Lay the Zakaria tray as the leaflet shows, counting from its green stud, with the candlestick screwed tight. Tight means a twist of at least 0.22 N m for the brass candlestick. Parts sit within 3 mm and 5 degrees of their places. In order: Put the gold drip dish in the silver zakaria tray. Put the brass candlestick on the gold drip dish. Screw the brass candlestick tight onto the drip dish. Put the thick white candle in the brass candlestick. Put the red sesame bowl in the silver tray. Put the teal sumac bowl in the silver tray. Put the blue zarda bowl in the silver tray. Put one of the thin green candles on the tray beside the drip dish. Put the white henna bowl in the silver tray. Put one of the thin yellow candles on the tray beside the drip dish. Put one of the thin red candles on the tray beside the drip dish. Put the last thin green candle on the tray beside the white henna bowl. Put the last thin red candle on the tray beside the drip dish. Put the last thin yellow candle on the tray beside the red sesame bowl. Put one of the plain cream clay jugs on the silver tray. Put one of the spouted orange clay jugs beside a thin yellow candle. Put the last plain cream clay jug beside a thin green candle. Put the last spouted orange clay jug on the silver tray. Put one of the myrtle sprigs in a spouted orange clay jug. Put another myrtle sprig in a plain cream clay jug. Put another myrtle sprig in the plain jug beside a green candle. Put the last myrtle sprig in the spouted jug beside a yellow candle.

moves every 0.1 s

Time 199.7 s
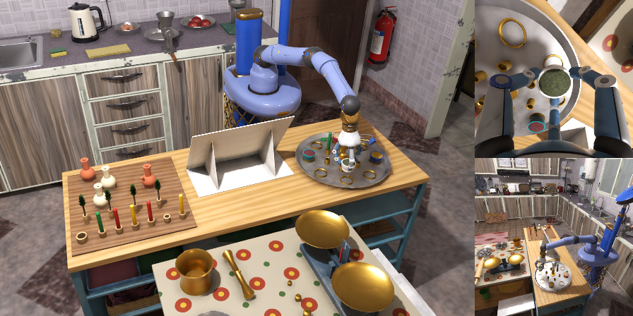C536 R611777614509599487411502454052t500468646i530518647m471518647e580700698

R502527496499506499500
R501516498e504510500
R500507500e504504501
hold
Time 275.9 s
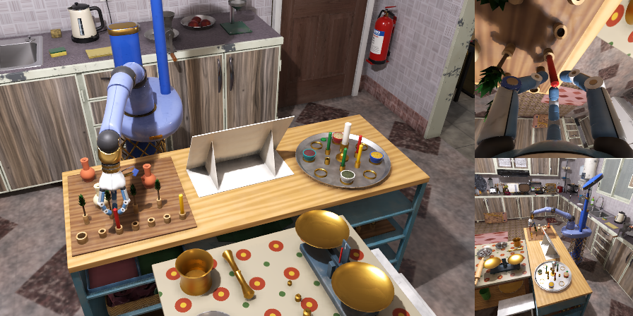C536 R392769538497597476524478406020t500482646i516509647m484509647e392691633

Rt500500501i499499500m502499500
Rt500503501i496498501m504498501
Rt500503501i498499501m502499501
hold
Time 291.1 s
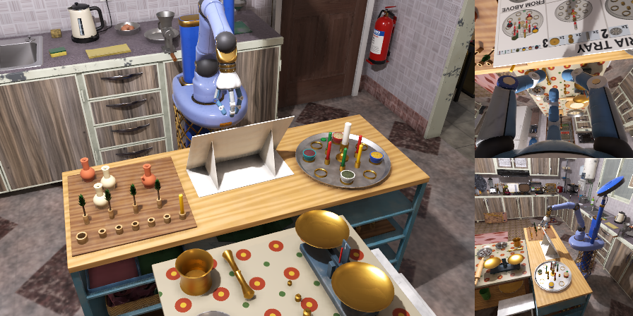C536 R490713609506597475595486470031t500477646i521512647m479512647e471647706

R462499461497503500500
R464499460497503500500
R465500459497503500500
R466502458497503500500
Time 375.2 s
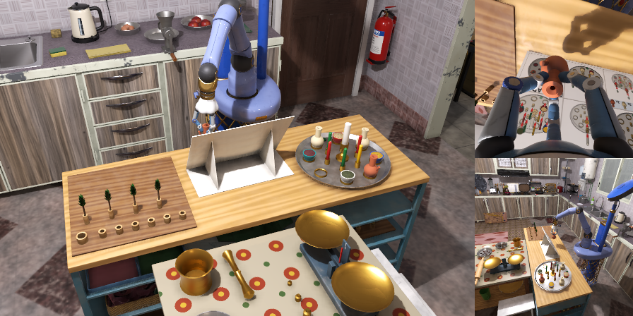C536 R468753644494600498600506505018t500482646i515509646m486508646e491651714

R534491510500493500500
R543489512500491500500
R549487514501489499500
R552487515501489499500
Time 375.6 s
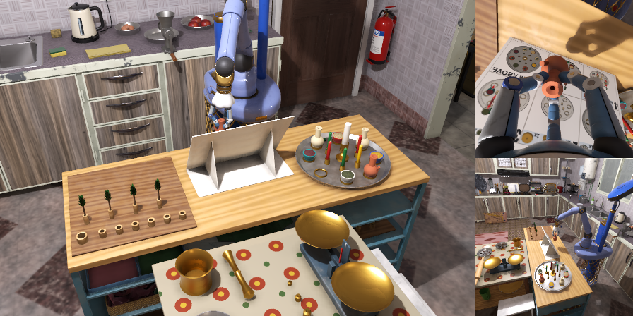C536 R485749649494600497598506519018t500482646i515509646m486508646e498647722

R551487514500490499500
R551487514500489500500
R551487515501489500500t500514493i486488491
R551488515501489499500
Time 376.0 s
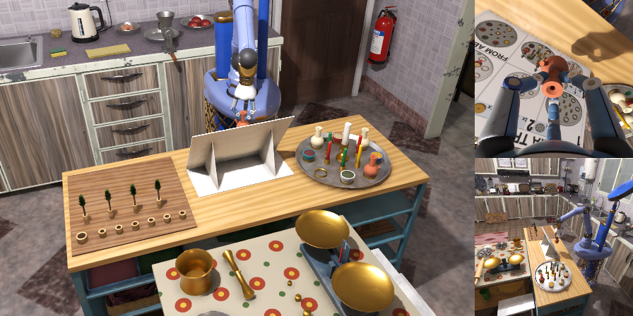C536 R508743655494600496594507534018t500482646i515508646m486508646e504644730

R551488514500489499500
R551487514500490499500
R551487514501490499500
R551488512501489499500
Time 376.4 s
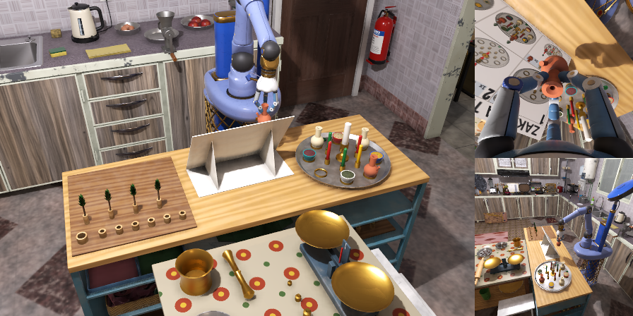C536 R530738661496600495587506548018t500482646i515508646m486508646e508643735

R552489510500489500500i485489491m513489492
R553491503500489500500
R554492495500489499500
R551496484500489499500
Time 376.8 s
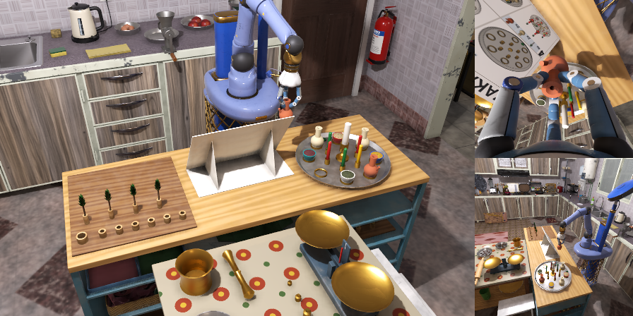C536 R554734662496600494578507562018t500482646i515508646m486508646e512644730

R548499476500489499500
R541503467500490499500
R535506460499490499500
R531509455499489499500
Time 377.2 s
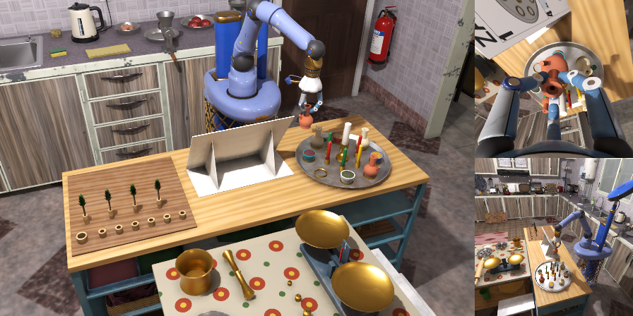C536 R572735649497600495567506574018t500482646i515508646m486508646e521653712

R528513454499489500500
R525521456499489500500
R522528460498489499500
R517538468498489499500
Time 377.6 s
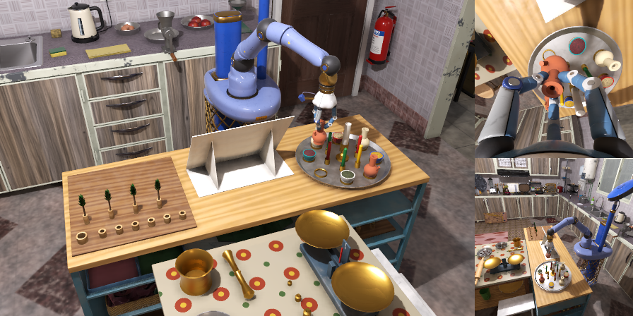C536 R584744631498600494554506584018t500482646i515508646m486508646e531670695

R511546478498490500500
R505549489498493500500
R500548496499496499500
R498540498
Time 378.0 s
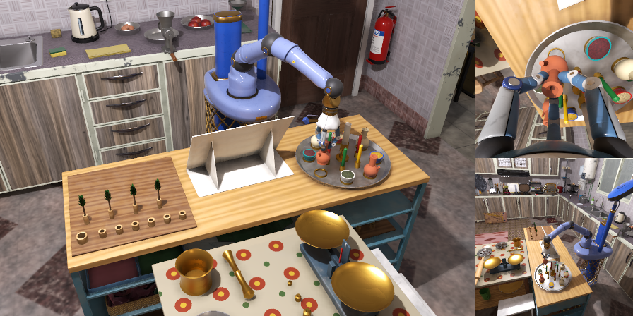C536 R587764625498600493544507589018t500482646i515508646m486508646e535680688

R498530499
R499518500
R499507500499500500500m512489492
hold
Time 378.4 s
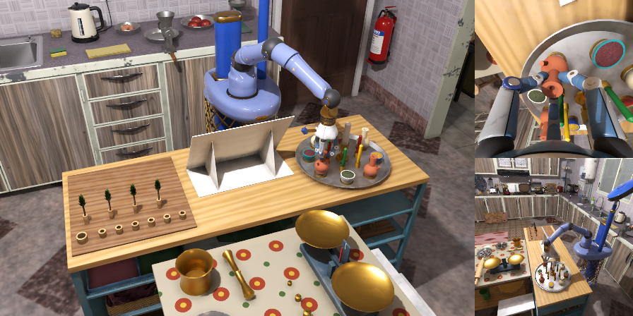C536 R587773625499600493544507589018t500482646i515508646m486508646e535683686

hold
hold
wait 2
R500500500
R502501501501500500500
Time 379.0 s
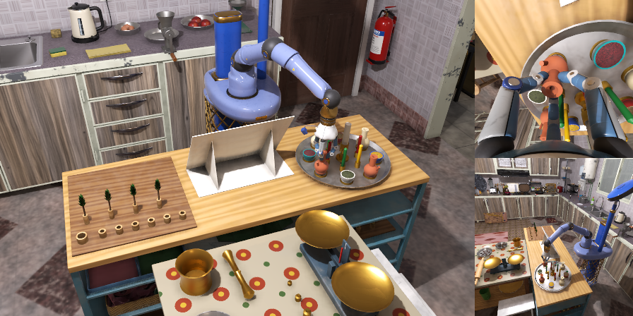C536 R587773625499600492544507589018t500482646i515508646m486508646e535683686

R502502501
R501502501501500500500
R500502500
R500503500
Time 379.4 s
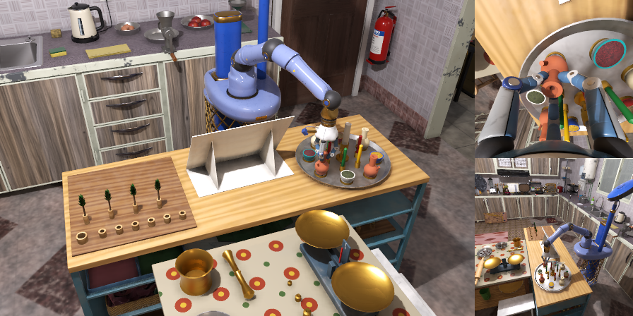C536 R587774625499600494544506589018t500482646i515508646m486508646e536685686

R500504499
R500504499
R500504498
R500505499
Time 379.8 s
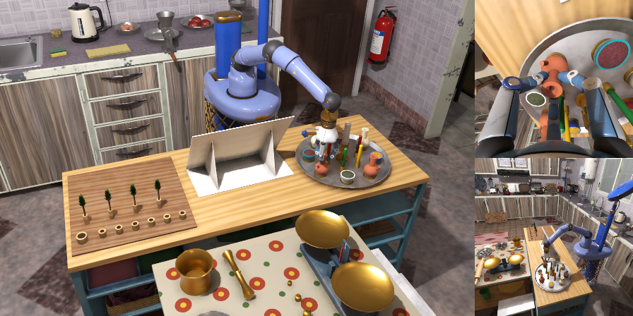C536 R587777624499600494544506589018t500482647i514508646m486508646e536686685

R500505500
R500499500
hold
hold
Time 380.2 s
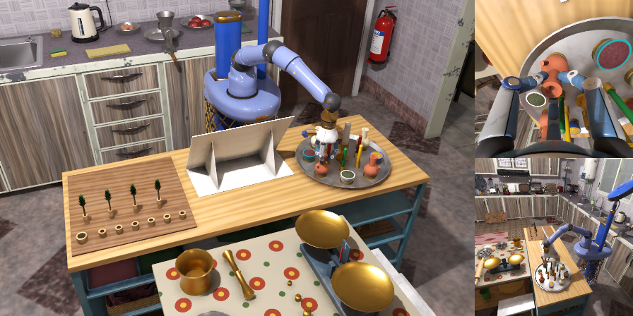C536 R587777624499600494544506589018t500482646i514508646m486508646e536686685

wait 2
Ri487489492m511489493
Rt500509496i492493495m507493496
Rt500502499i498499499m501499499
Rt500499500i501500500m500501500
Rt500499500i501501500m499501500
Rt500498500i502501500m498501500
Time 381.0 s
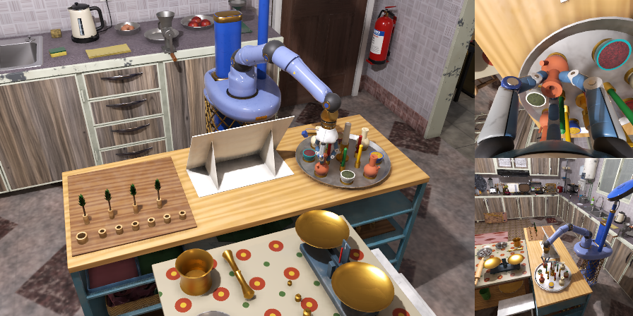C536 R587777624499600494544506589022t500480647i516509647m484509646e536686685

Rt500498500i502501500
Rt500493500i507504500m493503500
Rt500488499i513508499m489506500
Rt500489500i513508500m489507501
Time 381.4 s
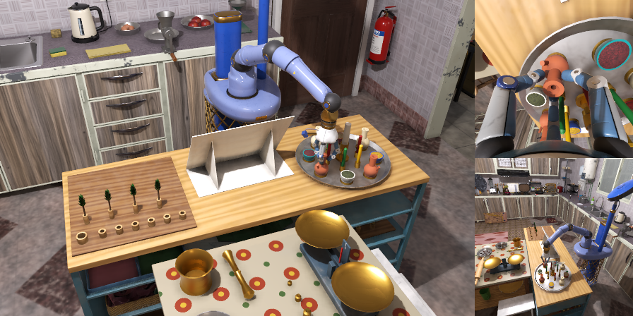C536 R587777624499600494544506589035t500473647i522513646m479512646e536686685

R500500500i508505500m492505500
Rm496503500
hold
R500497500
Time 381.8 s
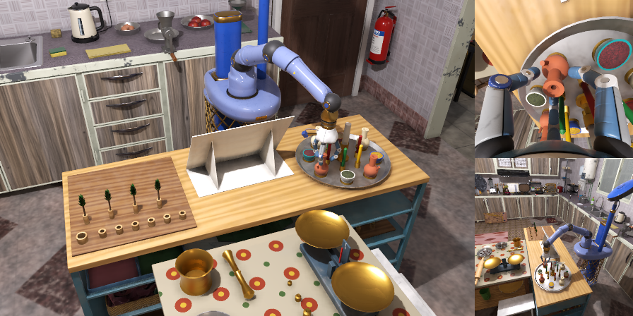C536 R587777624499600494544506589052t500466647i530517646m471517646e536686685

R500492500i499500500
R500483500
R500473500
R499463500500501500500
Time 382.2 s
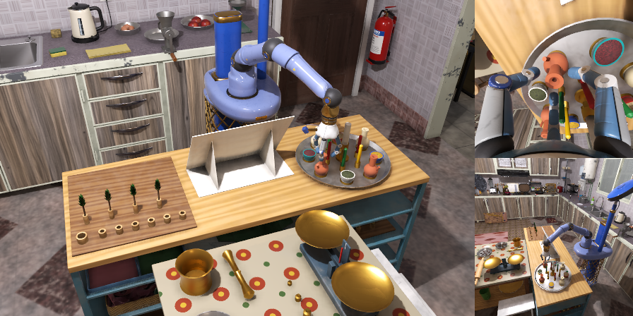C536 R587770624499600494544506589052t500466647i529517646m471517646e536683686

R495455499500503500500
R491450498500505500500
R487449497500508500500
R484451496500509500500
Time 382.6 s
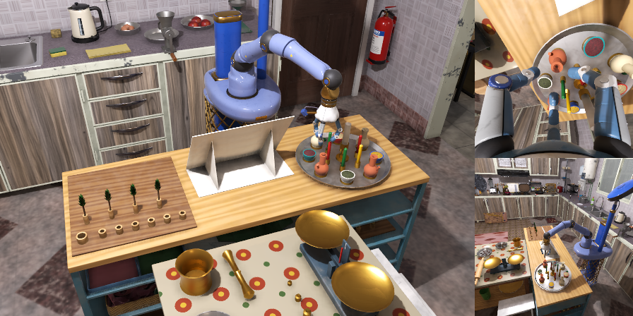C536 R584749623499600493551506586051t500466647i529517646m471517646e533676690

R480452495500510499500
R477454494500510499500
R472457492500510500500
R469463491500509500500
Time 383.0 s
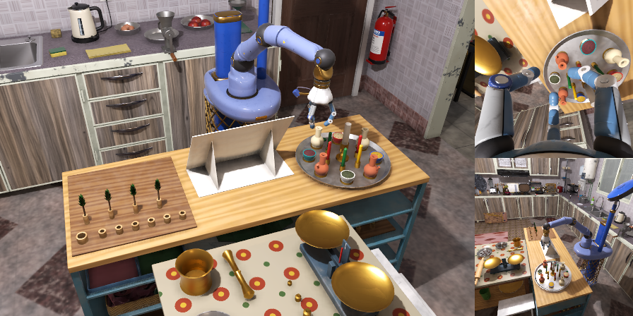C536 R574729621499600493563506577051t500466647i529517646m471517646e528671693

R463472490500509499500
R462480490500508499500
R467485491500507500500
R478490494500505500500
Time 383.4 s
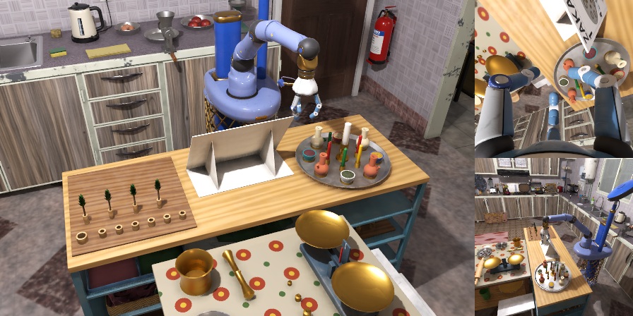C536 R559719617500600493572505569051t500466647i529517646m471517646e522668693

R490495497
R497499500
R500500500500500501500
hold
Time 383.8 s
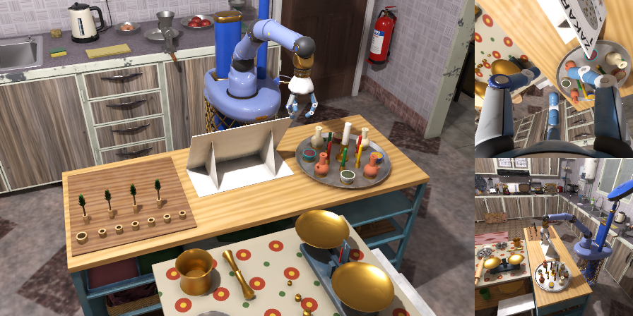C536 R556718616499600492574506567051t500466647i529517646m471517646e521667693

hold
B500499500
B500495500
B500489500
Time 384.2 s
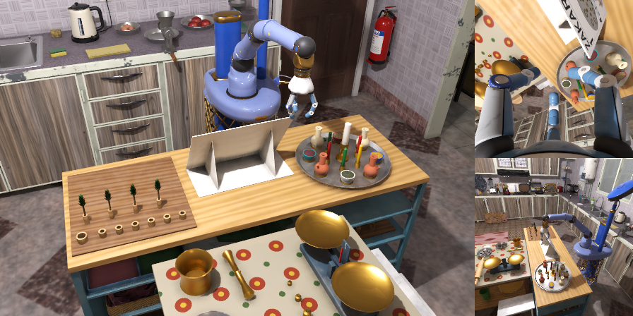C536 R555718616499600492574506567051t500466647i529517646m471517646e520668693

R499500500 B500483500
B500477499
B500471499
B500465500
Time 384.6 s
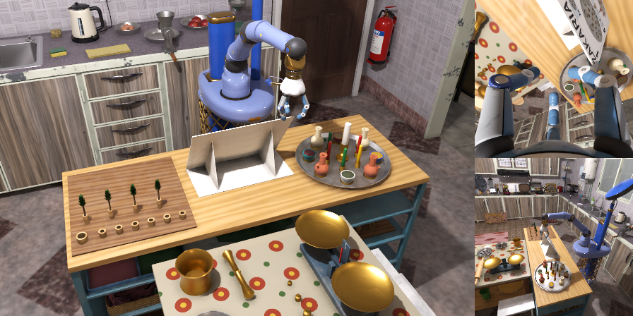C536 R546718613499600492574506567051t500466647i529517646m471517646e511668690

B500460500
B500455499
B500451499
B500447499
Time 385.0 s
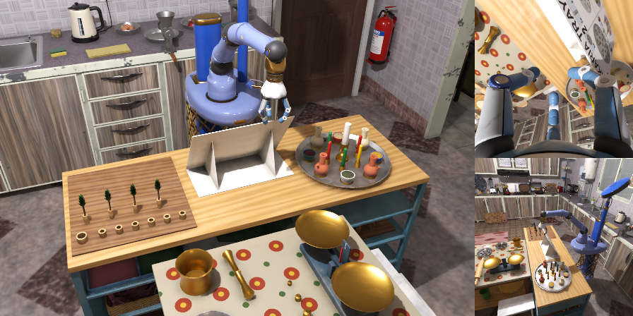C536 R528718606499600492574506567051t500466647i529517646m471517646e493668683

B500443499
B500442499
B499438499
B499438499
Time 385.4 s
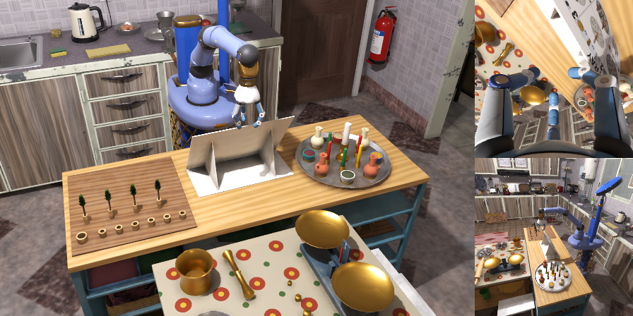C536 R503718598499600493574506567051t500466647i529517646m471517646e468668675

B500438499
B500437499
B500438499
B500439499
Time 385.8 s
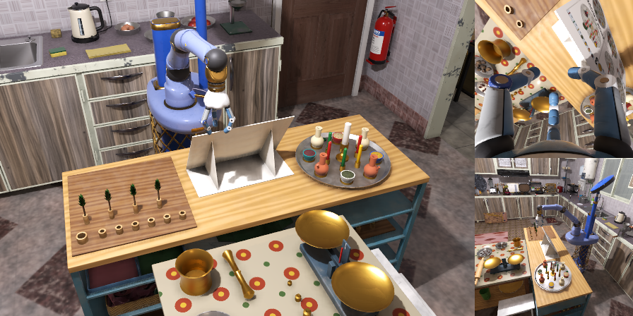C536 R477718589499600493574506567051t500466647i529517646m471517646e442668666

B500442499
B500444500
B500448499
B500451499
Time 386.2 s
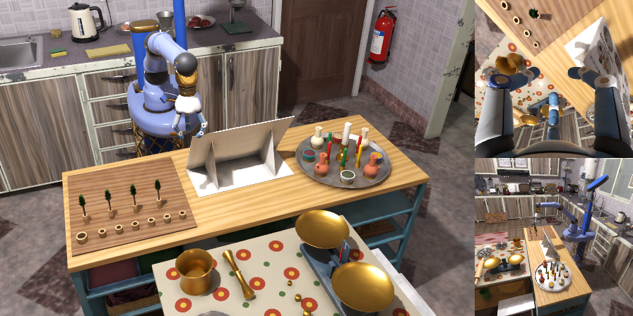C536 R454718581499600492574506567051t500466647i529517646m471517646e419668658

B500455499
B500461500
B500466500
B500472499
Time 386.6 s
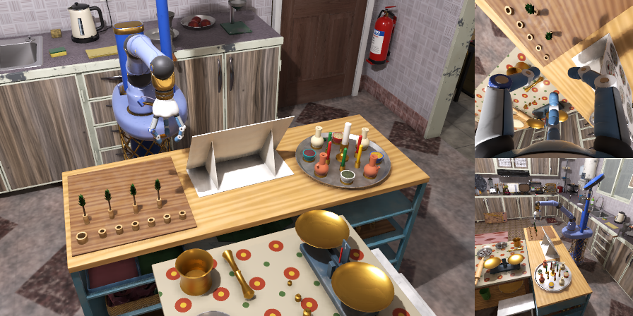C536 R437718575499600493574506567051t500466647i529517646m471517646e403668653

B500477499
B500483500
B500490500
hold
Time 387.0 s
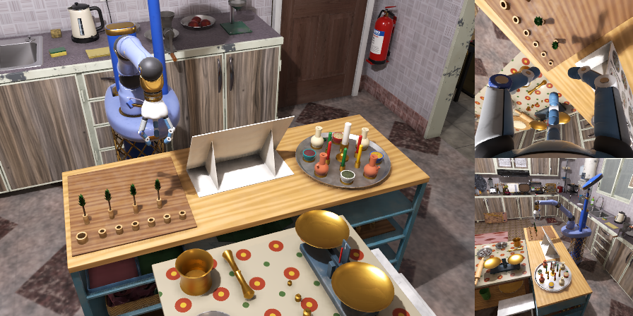C536 R429718573499600493575506566051t500466647i529517646m471517646e395668650

hold
hold
hold
R490501497500502500500
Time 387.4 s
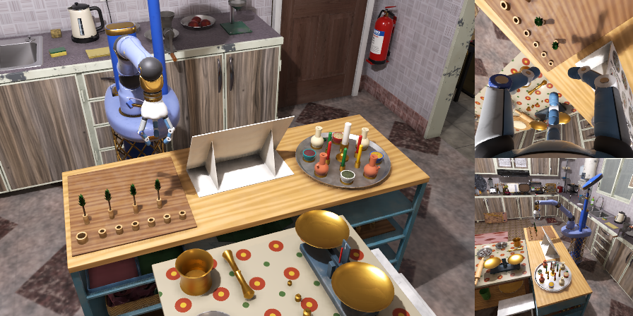C536 R429718573499600493575506566051t500466647i529517646m471517646e395668650

R480503493500504499500
R469506489500507499500
R461508487499509499500
R456510485499510499500
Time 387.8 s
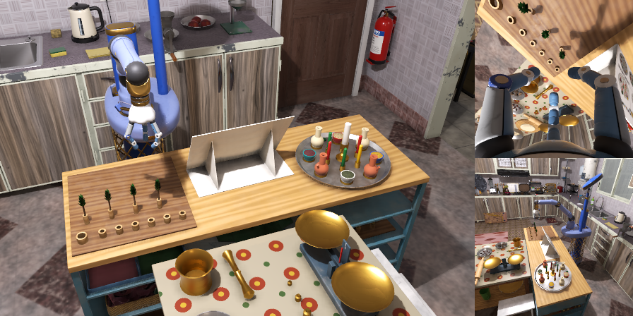C536 R417720568499600492581505559051t500466647i529517646m471517646e389667650

R452510484499511499500
R451512483500511499500
R451514483500511499500
R452516484499511499500
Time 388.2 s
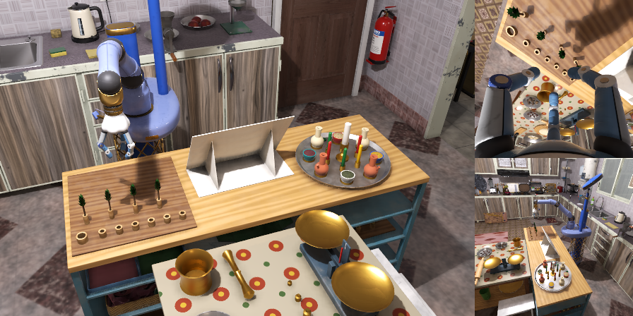C536 R396726561500600492589504545051t500466647i529517646m471517646e381670646

R453516484499511499500
R454517484499511499500
R455521484499511499500
R459527485499510499500
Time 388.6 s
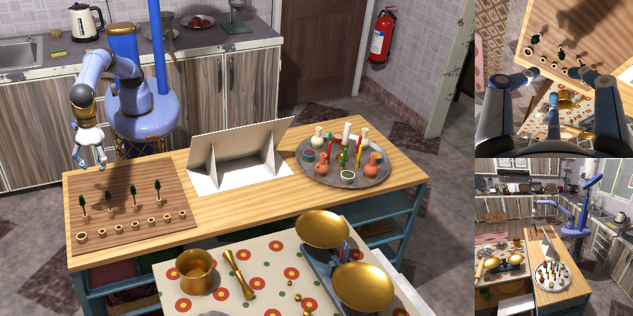C536 R376734555501600491596502529051t500466647i529517646m471517646e373676642

R463533487499510499500
R471540490499511499500
R478546493499511499500
R486549495499509499500
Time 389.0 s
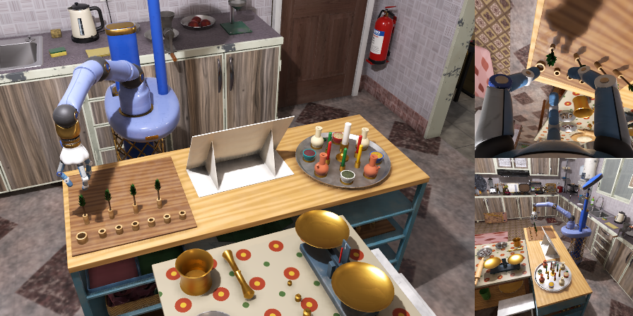C536 R362751550501600490599500514051t500466647i529517646m471517646e367684638

R491550497499507500500
R495543498499504500500
R498533500
R500522500
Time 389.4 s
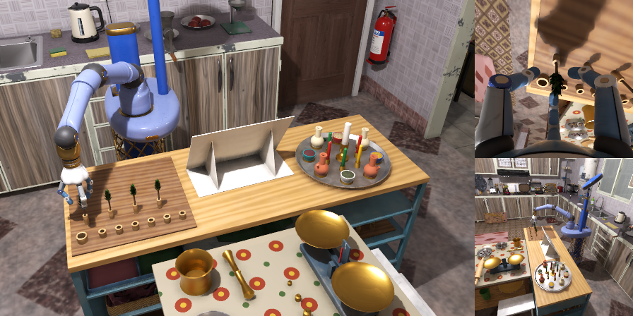C536 R360770549501599490600500507051t500466647i529517646m471517646e365689635

R500514500
R501506500
R500501500
hold
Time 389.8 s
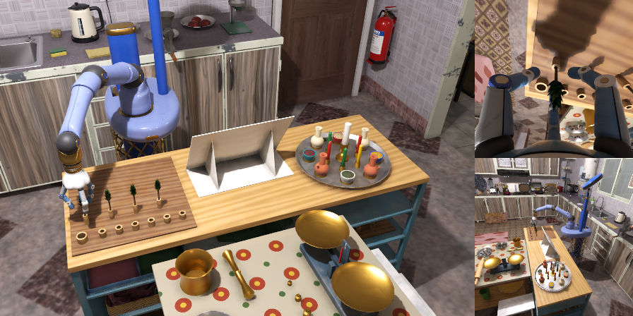C536 R360774549501599489600500507051t500466647i529517646m471517646e364690635

R500500500
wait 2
R501505502t500503500i498499500m502499500
R502511504501500500500t500509500i494496500m507496500
R501511503t500513500i490494500m510494500
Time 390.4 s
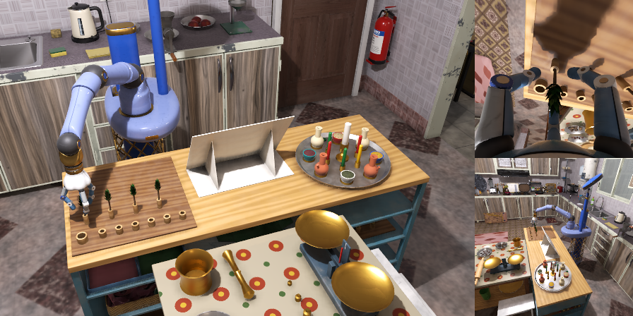C536 R360776550501599490600500507047t500469647i527516646m473516646e364691635

R500507501t500512500i490494500m510494500
R500503500t500506500i495497500m504497500
Rt500503500i496497500m504497500
Rt500503499i498498499m503498499
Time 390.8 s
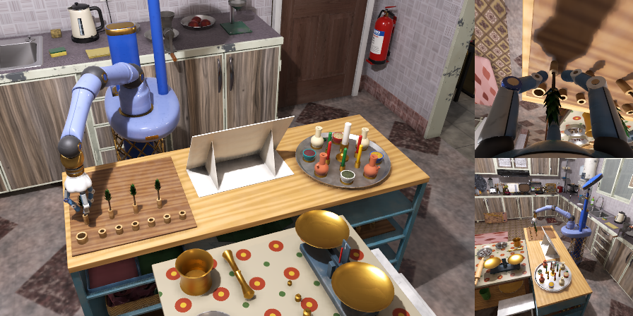C536 R360778550501600490600500507026t500480647i519511646m481511647e364691634

Rt500507497i492495497m508496497
Rt500503500i497498500m504498500
Rt500503501i498499501m503499501
Rt500502502i499500502m501499502
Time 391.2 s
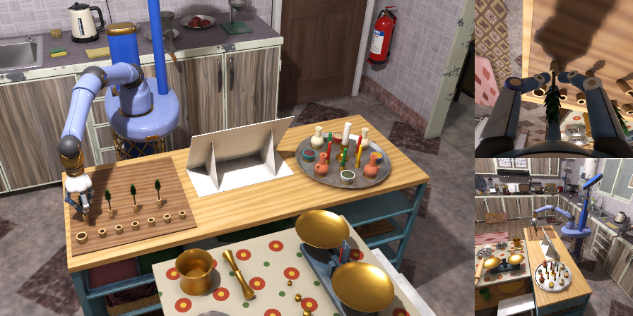C536 R360778550501600490600500507016t500485646i514508646m486508646e364691634

Rt500504501i497499501m503498501
Rt500505500i496498500m504497500
Rt500506500i495497500m505497500
Rt500506500i495497500m505497500
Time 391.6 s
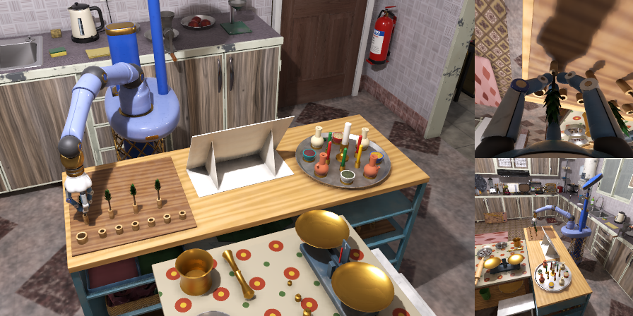C536 R360778550501600490600500507007t500490647i511507647m490506647e364691634

Rt500506500i495497500m505497500
Rt500501499i495497500m501500499
Rt500504498i497498499m505498498
Rt500508496i494496496m509495495
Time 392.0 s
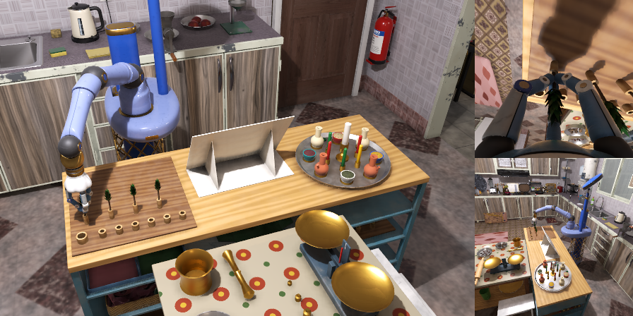C536 R360778550501600490600500507002t500492648i508505648m491505648e364691634

Rt500511495i490494493m513493493
Rt500509496i492495495m511494494
R500499500t500508496i492496495
R501493500
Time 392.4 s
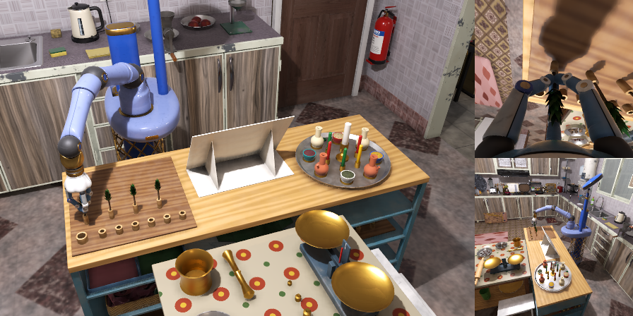C536 R360778550501600490600500507001t500493647i508504647m491505648e364691634

R501486501
R500476501
R501467501
R510459503
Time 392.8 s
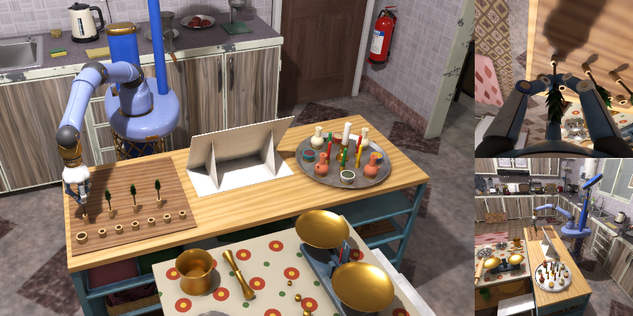C536 R361766551501599490600500507001t500494647i508505647m491505648e365687636

R519455506
R526456508t500508496i490495494m511492493
R529458509501500500500t500509495m513491492
R531459510t500510495i488494493m514491491
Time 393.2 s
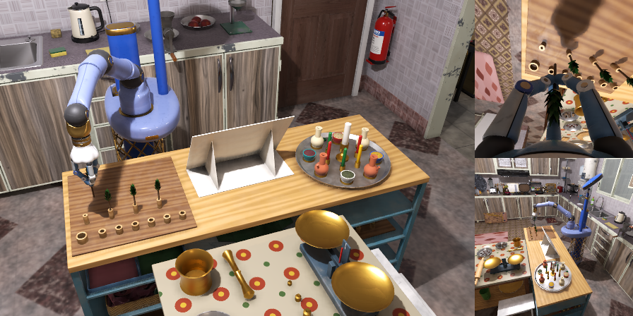C536 R372747554501600490600500507000t500494647i507505646m491505648e370678641

R533460510501500500500
R536465512m514492492
R540472513t500509495
R542478513502500500500t500508496i490495494m512493493
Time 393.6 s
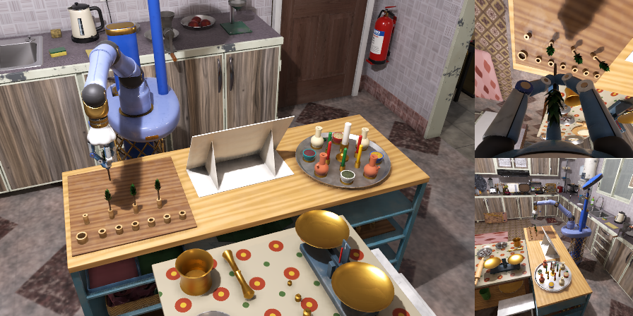C536 R389733559501600491600500507000t500494647i507505646m491505648e378671646

R541481512t500507496i491496495m511494493
R535486511
R526490509t500506497i492496496m511494494
R514494505
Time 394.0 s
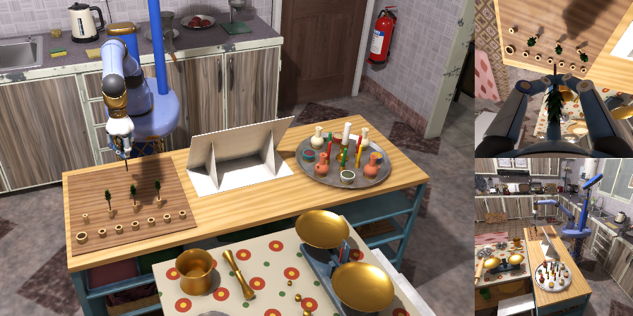C536 R402727563500600492600500507001t500494647i507505647m491505648e384668648

R504498501
hold
hold
hold
B500503500
